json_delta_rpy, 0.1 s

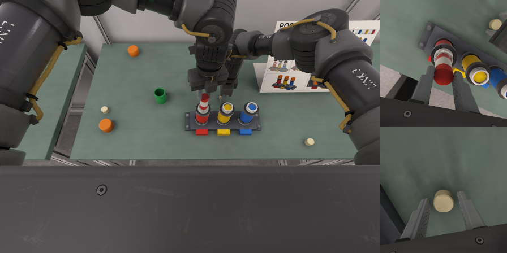R 586 -156 22, 0 0 -100, 100 -8 0, 43. L 458 -52 208, 0 0 -100, 26 -97 0, 29. Base. Camera 110 0 712, 41 0 -91, 0 -100 0

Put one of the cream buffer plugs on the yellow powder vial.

{"right": {"grip": 0.09}, "left": {"position": {"x": -0.2, "y": -0.2, "z": -13.3}, "grip": 0.00}}
